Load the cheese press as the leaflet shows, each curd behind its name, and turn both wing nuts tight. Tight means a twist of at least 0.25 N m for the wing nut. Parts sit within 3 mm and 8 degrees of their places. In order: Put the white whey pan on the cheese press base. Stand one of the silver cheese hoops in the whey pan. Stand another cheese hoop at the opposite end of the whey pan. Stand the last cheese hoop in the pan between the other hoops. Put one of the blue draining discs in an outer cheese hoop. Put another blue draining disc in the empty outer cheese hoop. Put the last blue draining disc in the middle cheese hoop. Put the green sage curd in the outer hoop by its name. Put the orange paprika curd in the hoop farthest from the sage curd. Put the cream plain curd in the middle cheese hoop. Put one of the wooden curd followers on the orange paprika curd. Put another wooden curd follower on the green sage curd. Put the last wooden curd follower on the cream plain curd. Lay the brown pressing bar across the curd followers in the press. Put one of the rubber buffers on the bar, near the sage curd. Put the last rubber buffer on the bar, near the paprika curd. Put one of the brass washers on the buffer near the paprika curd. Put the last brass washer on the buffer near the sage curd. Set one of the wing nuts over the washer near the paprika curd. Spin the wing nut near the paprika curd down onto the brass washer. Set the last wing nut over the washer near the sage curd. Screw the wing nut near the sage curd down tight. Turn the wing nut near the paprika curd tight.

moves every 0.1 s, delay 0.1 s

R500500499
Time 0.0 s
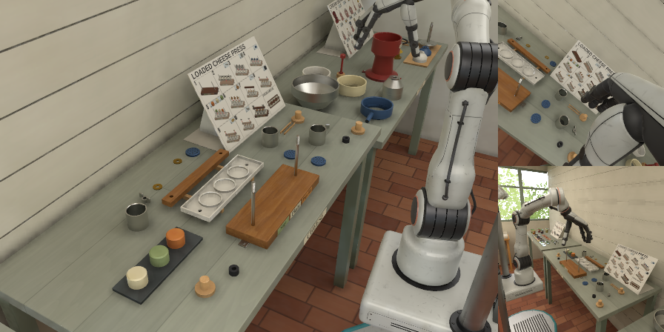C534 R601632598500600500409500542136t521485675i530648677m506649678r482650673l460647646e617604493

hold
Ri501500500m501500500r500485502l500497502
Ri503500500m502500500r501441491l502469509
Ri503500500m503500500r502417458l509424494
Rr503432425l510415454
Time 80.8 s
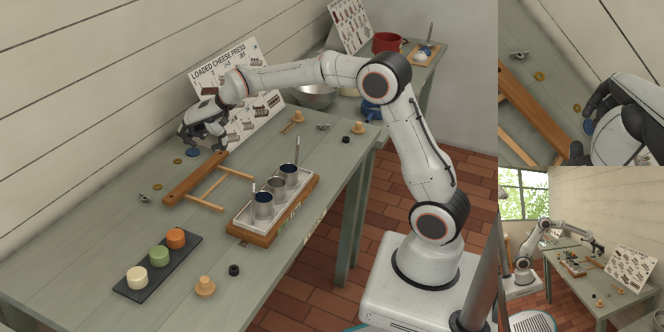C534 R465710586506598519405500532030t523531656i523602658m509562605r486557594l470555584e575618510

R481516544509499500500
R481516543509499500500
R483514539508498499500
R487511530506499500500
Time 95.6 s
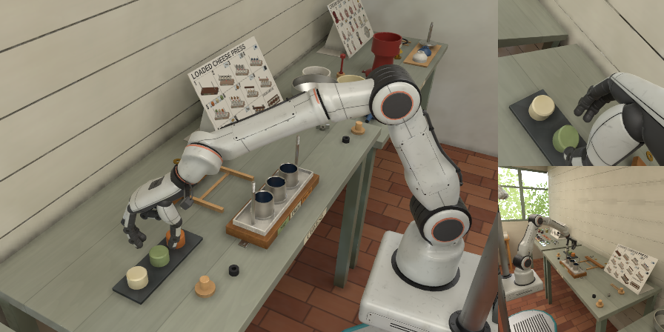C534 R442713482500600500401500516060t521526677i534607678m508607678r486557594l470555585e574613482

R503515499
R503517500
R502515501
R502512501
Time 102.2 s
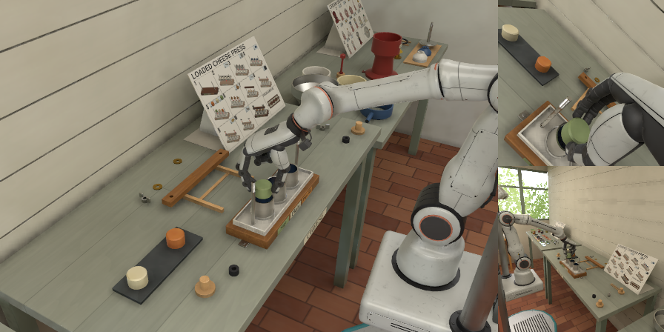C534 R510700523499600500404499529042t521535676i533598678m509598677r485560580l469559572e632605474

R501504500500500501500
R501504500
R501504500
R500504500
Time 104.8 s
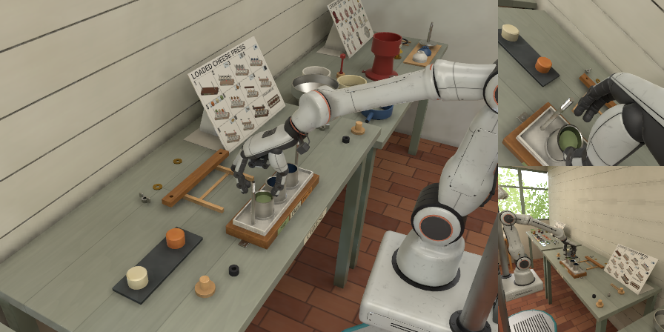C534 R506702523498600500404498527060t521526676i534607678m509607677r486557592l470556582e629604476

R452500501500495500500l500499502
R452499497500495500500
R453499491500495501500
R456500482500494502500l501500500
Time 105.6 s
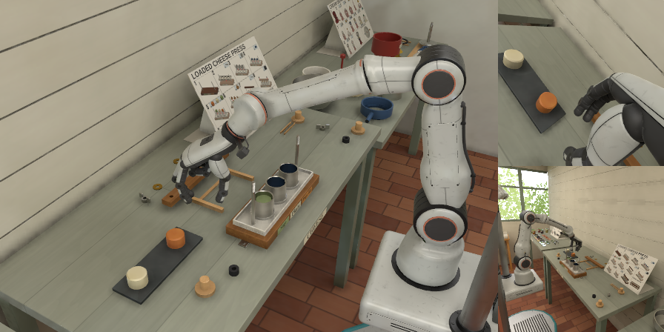C534 R469704514501600500401501511060t521526676i534607678m509607677r486557594l470556584e596605488

R469517472499496502500
R473514477500496502500
R480510481500497501500
R488506488499498501500
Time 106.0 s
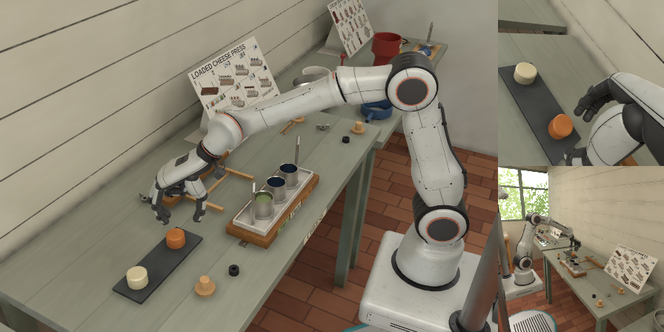C534 R455711502501600501400501505060t521526676i534607678m509607677r486557594l470556584e583609488

R495501495
R500499499
hold
hold
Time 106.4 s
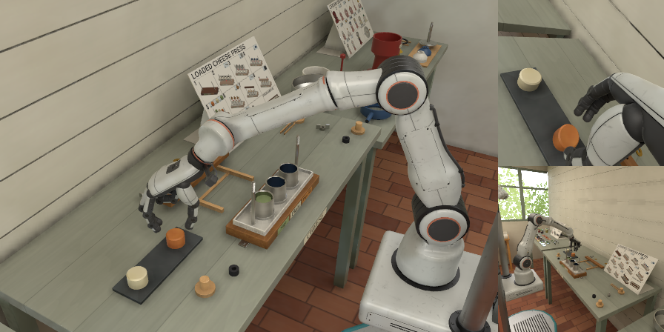C534 R451713499501600500400501503060t521526676i534607678m509607677r486557594l470556584e579611488

hold
R502499501
hold
R502498501
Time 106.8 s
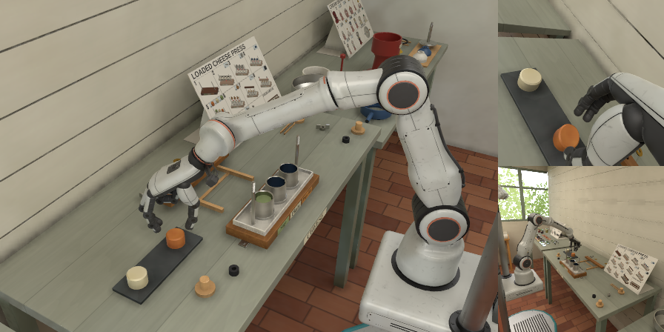C534 R451713499500600500400500503060t521526676i534607678m509607677r486557594l470556584e580611488

hold
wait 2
R501506500
R502513499
R502517499
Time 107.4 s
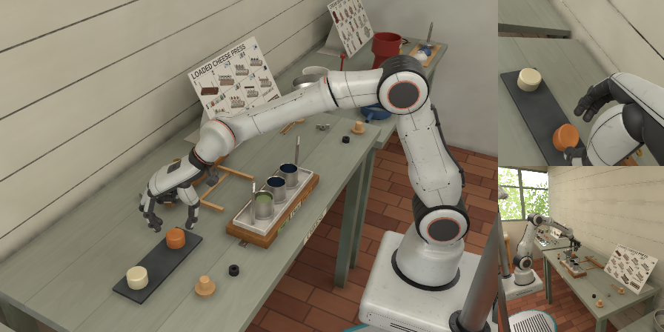C534 R451714499500600500400500503060t521526676i534607678m509607677r486557594l470556584e579611488

R501515500
R501513500
R501509500
R502503500
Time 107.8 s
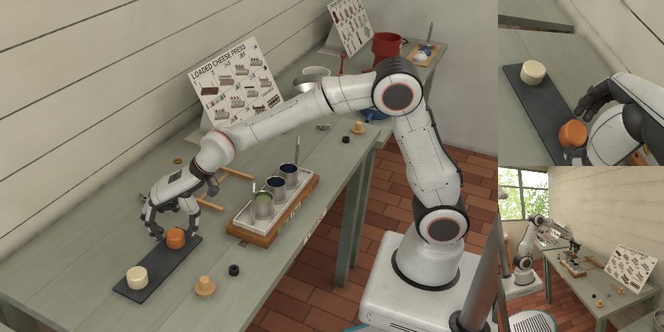C534 R451721498500600500400500503060t521526676i534607678m509607677r486557594l470556584e577612488

hold
hold
hold
Rt500502500i500497500m500498500
R501499500t500504500i500495500m500496500
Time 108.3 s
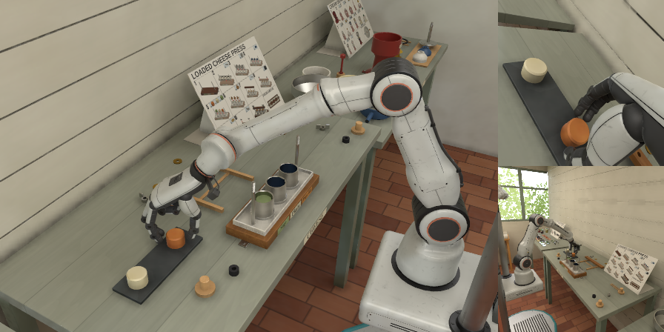C534 R451722498500600500400500503060t521526676i534607678m509607677r486557594l470556584e577612488

Rt500504500m500496500
Rt500504500i500495500m500496500
Rt500503500i500495500m500496500
Rt500503500i500495500m500496500
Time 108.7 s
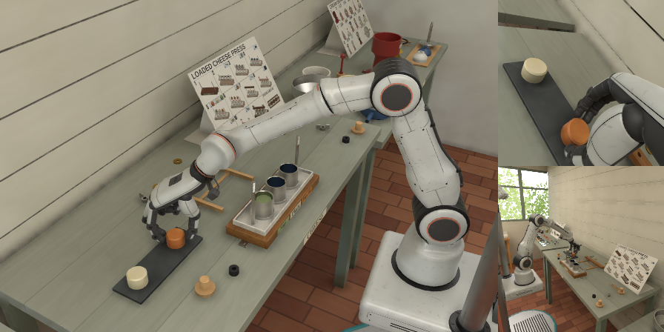C534 R451722498500600500400500503049t521531676i534601678m509602677r486557594l470556584e576612488

Rt500503500i500495500m500496500
R501499501t500499500i500495500m500496500
Ri500501500m500496500
Ri500501500m500496500
Rm500496500
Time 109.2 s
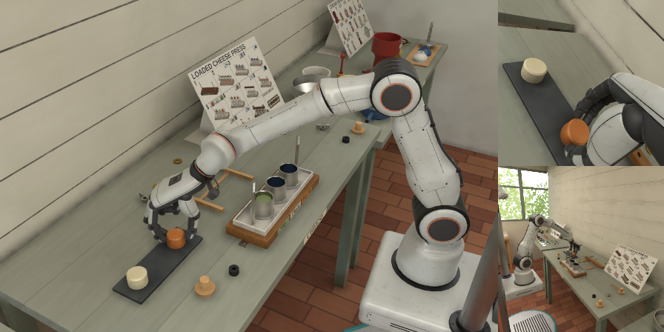C534 R451722498500600500400500503045t521530676i534597678m509596678r486557594l470556584e576612488

Rt500505500i499496500m500499500r500500499
Rt501510499i499494499m500498499r500500496l500501497
Rt501514497i499493498m500496498l501500496
Rr500500496l501501496
Rt500513498i499492499m500494499r500500496l501501496
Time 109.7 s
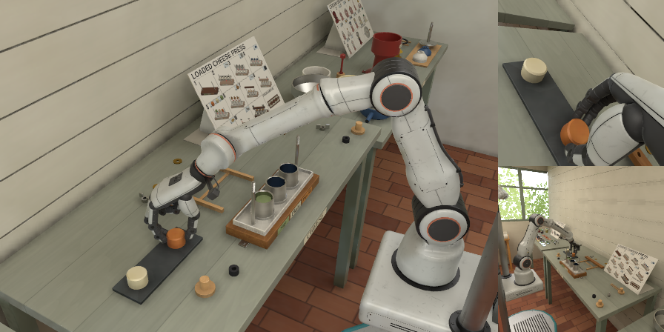C534 R451722498500600500400500503042t522532676i533595678m509595678r486557591l470556582e576612488

Rm500494498r500500496
Rr500501496l500501497
Rt501511498i500494498m500495498r500501496l500501497
Rt501509499i500495499m500496499r500501496l500501497
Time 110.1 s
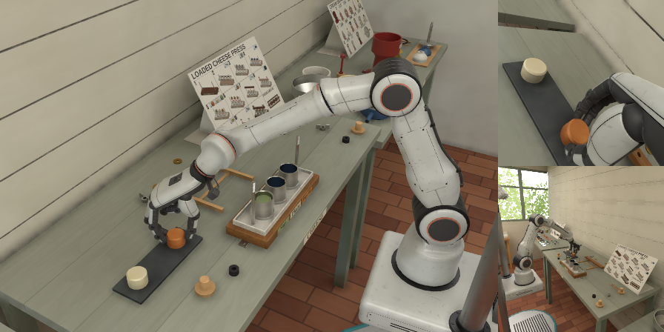C534 R451722498500600500400500503041t521532677i533595679m509595678r486557586l470557577e576612488

R502497500r499501496l500501497
R503487501i499495499l500501497
R506475504t500510498r499502498
R516467512500498501500
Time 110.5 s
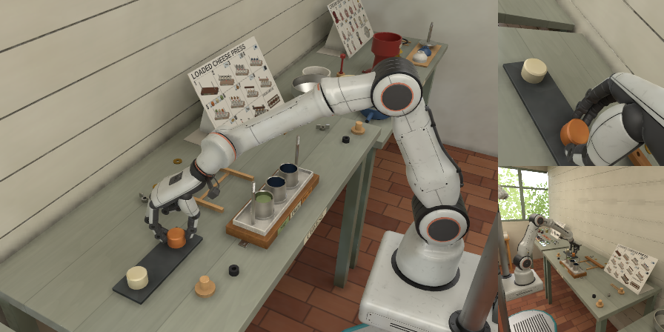C534 R452721499500600500400500503042t521532677i534595679m509595678r486558581l469559573e578612488

R526465520500497500500
R531464524500497500500t501511497i499494498m499495498r500502499
R532465524500497499500t501513497i499493498
R534468525500496499500m500494498
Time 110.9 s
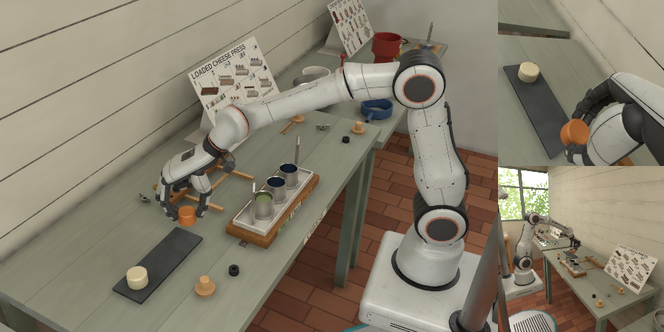C534 R461706506499600500400499500041t521532677i534595678m509595678r486560580l469559572e590607488

R536470527500496499500t501513498
R538475529499496499500
R540482531499496498500
R541489531500496498500
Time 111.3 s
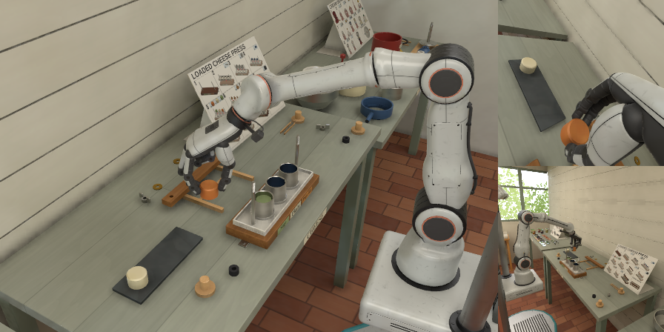C534 R476694517498600500400498494041t521532676i534595678m509595678r486561580l469559572e603604487

R542494532500496499500
R543498532500496499500
R543501533500496498500
R543504532500496498500
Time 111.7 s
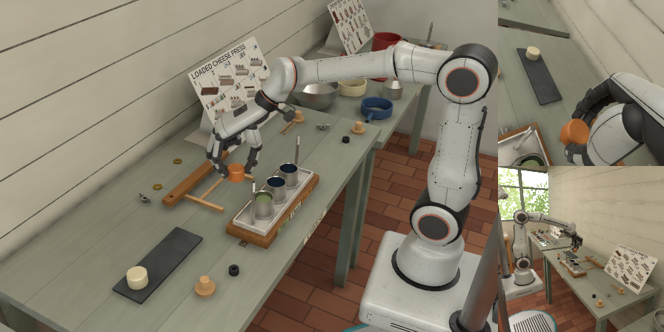C534 R493690530498600500401498488041t521532676i534595678m509595678r486561580l469559572e612603484

R542507532500496498500
R542510531500497498500
R541511531500497498500
R540513531500496498500
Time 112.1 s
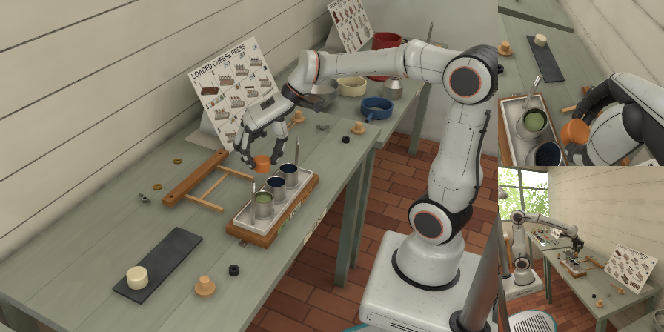C534 R511693544498600500402498483041t521532676i534595678m509595678r486561580l469559572e614603483

R536513529500496498500
R530512523500497498500
R523509517
R512505509500499498500
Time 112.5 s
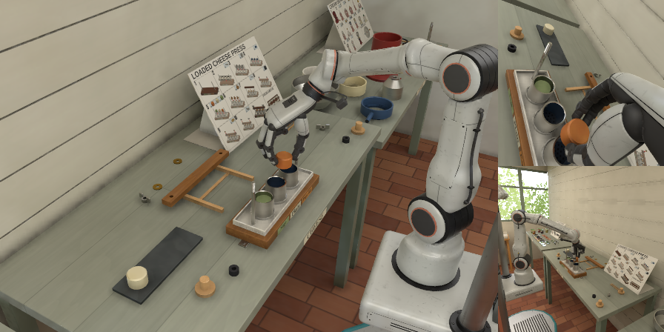C534 R526697555498600500402498478041t521532676i534595678m509595678r486561580l469559572e613603486

hold
hold
hold
hold
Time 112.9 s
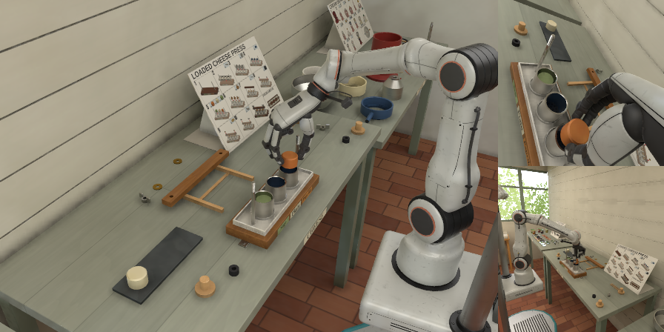C534 R530699558500600500403500477041t521532676i534595678m509595678r486561580l469559572e612603487

hold
R500500499
hold
hold
hold
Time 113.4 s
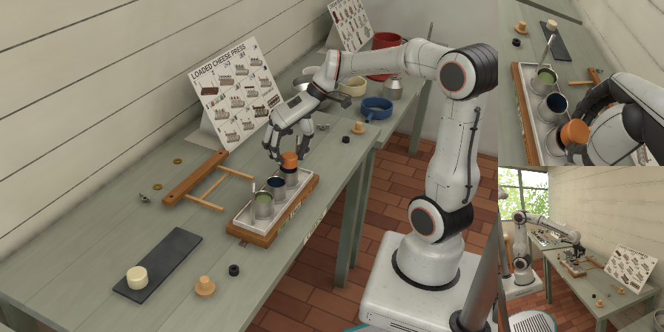C534 R530700558500600500403500477041t521532676i534595678m509595678r486561580l469559572e612603487

R500500500
R500503499
R500505499
R500505500
R500504500
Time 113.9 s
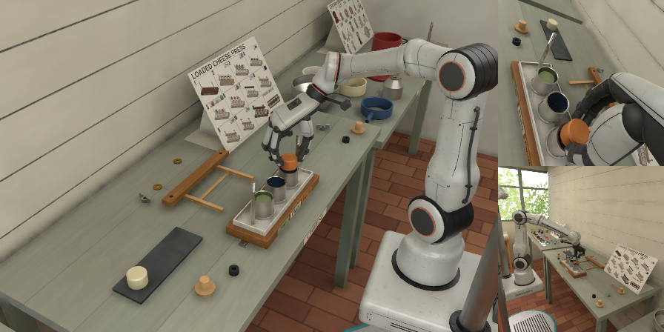C534 R530701558500600500403500477041t521532676i534595678m509595678r486561580l469559572e612603487

R500505499
R501505499
R501505500
R501504500
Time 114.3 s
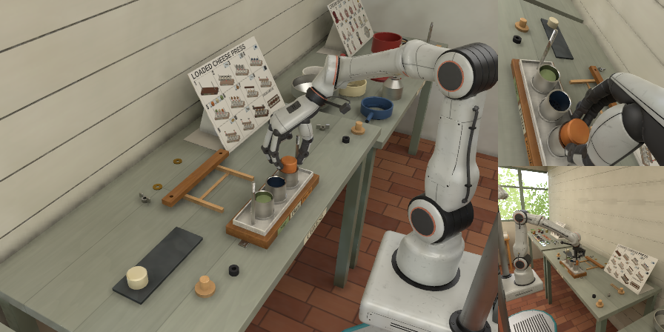C534 R530703558500600500403500477041t521532676i534595678m509595678r486561580l469559572e611603488

R500504500
R500503500
hold
hold
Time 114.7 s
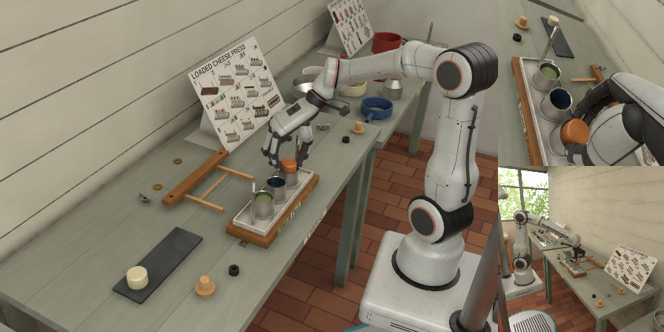C534 R530705558500600500403500477041t521532676i534595678m509595677r486561580l469559572e611603489

Rt501510499i499495499m500496499
Rt500503500i500498500m500498500
Rt500499500i500501500m500501500
Ri500501500
Rt500499500i500502500m500502500
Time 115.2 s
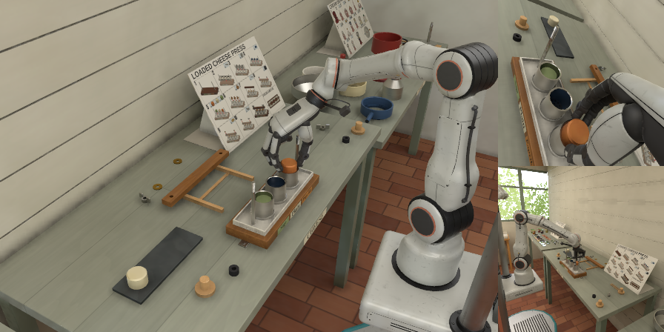C534 R530705558500600500403500477043t521531677i534595678m509595678r486561580l469559572e611603489

Rt500498500i500503500m500503500
Rt500495500i500507500m500508500r500499502l500499502
Rt500493500i500510500m500513500r500496505
Rt500497500m500509500r500497509l501497507
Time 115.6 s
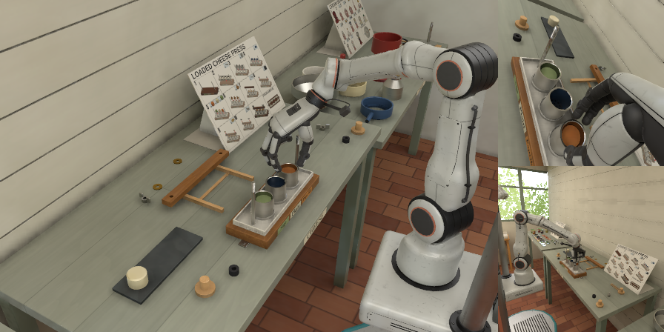C534 R530705558500600500403500477050t521528677i534599678m509599678r486561580l469559573e611603489

Rm500503501r500499506l501498504
R500499499r500500504l502497505
R494494494t500501500m500499500r500500503l501498504
R487489487500501500500
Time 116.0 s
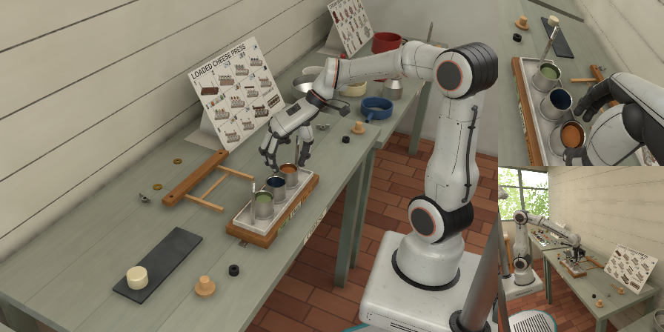C534 R529705557500600500403500477061t521525677i534607678m509607678r486557589l470555580e611603489

R476491477501502500500r500500503l500500502
R467496469501503500500r500500503l500501502
R463499464500503501500r500500503
R462498463500503501500l500501502
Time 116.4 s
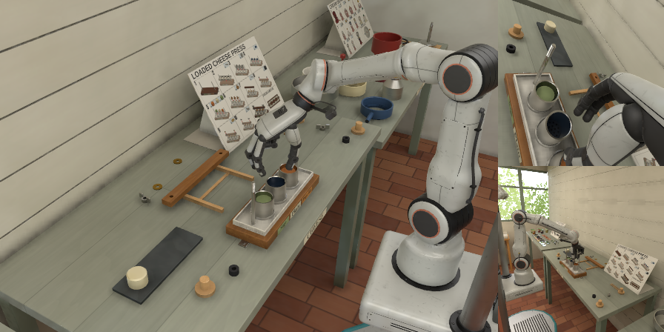C534 R518702547501600500402501480060t521526677i534607678m509607678r486557593l470555583e612603485

R461498463500503501500
R461498463500503502500
R461499462500502502500
R462499463500502502500
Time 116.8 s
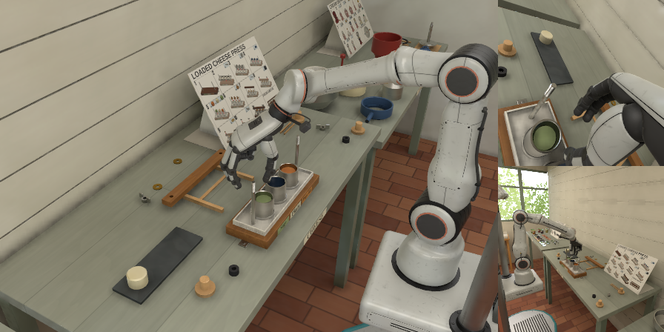C534 R501702531501600501401502485060t521526677i534607678m509607678r486557594l469555585e612603485

R461499463499503502500
R462500463499503502500
R463499462500503502500
R463499461500503502500
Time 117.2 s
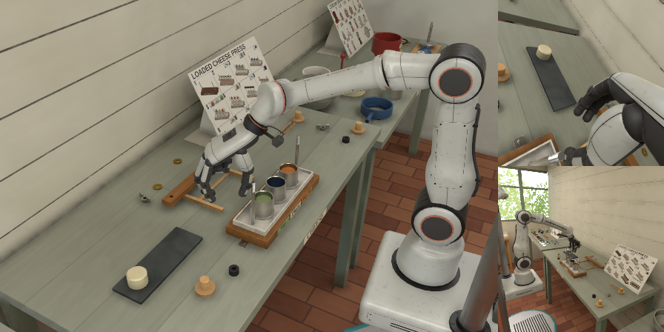C534 R484702515501600500401501489060t521526677i534607678m509607678r486557594l469556585e606603486

R463499461500503502500
R463500462500503501500
R463502461499503501500
R463505461499503502500
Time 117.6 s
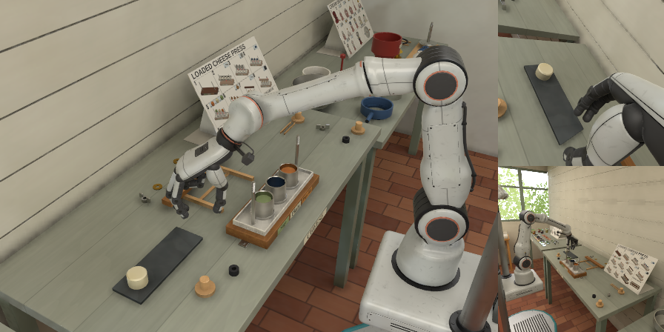C534 R467702499502600501400502493060t521526677i534607678m509607678r486557594l469556585e597605486

R464507462500503502500
R463509462500503502500
R464511463
R465513464499502502500
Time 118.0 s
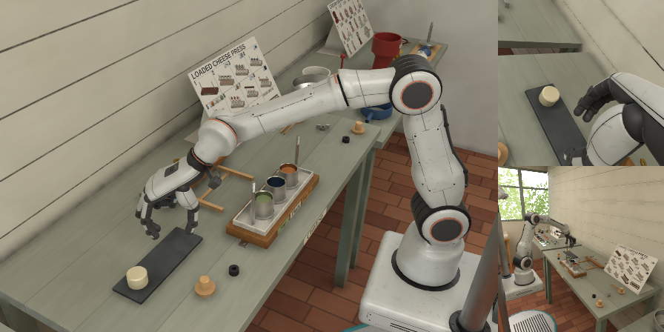C534 R451706482501600500400501498060t521526677i534607678m509607678r486557594l469556585e584609484

R466513465499503502500
R468512466500503501500
R475510473500502501500
R482507481500502502500
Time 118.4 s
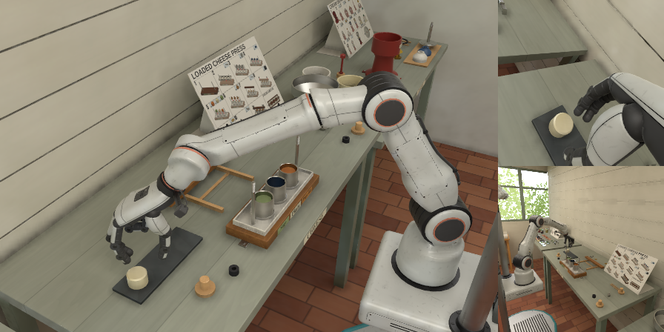C534 R436711467502600500400502502060t521526677i534607678m509607678r486557594l469556585e569616479

R491503491
R497501497
hold
hold
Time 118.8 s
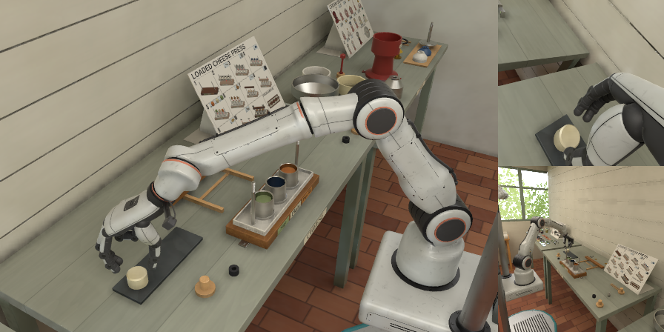C534 R432713463500600500400500503060t521526677i534607678m509607678r486557594l469556585e564619477

hold
hold
R502498501
R502497502
hold
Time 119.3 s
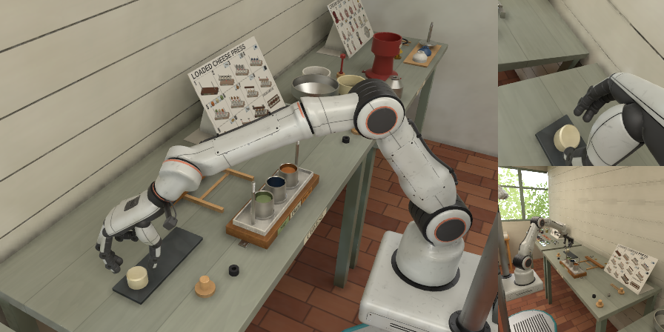C534 R432713463500600500400500503060t521526677i534607678m509607678r486557594l469556585e565619477

hold
hold
R502506501
R502513501
R501517501
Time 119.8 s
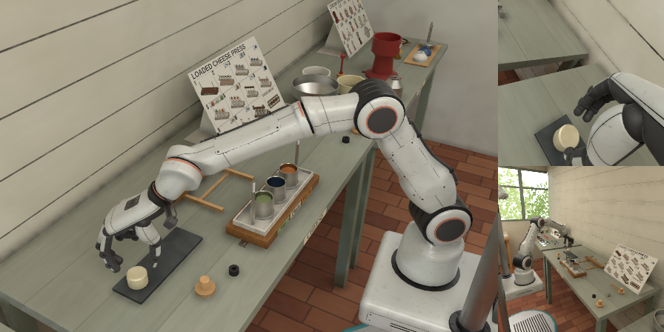C534 R432714464500600500400500503060t521526677i534607678m509607678r486557594l469556585e565619477

R501516501
R502513501
R501509501
R501503500
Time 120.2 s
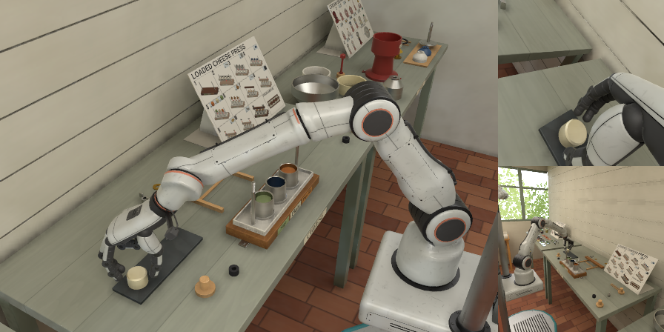C534 R432721464500600500400500503060t521526677i534607678m509607678r486557594l469556585e563620477

hold
hold
hold
R501499501t500503500i499496500m500497500
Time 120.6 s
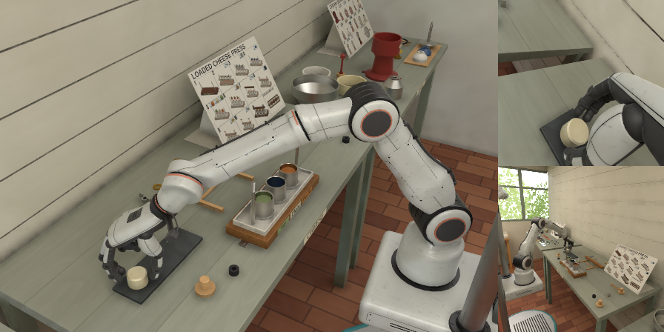C534 R432722464500600500400500503060t521526677i534607678m509607678r486557594l469556585e562620477

Rt500506500i499494500m500495500
Ri500494500m500495500
Rt500505500i500494500m500495500
Rt500505500i500494500m500495500
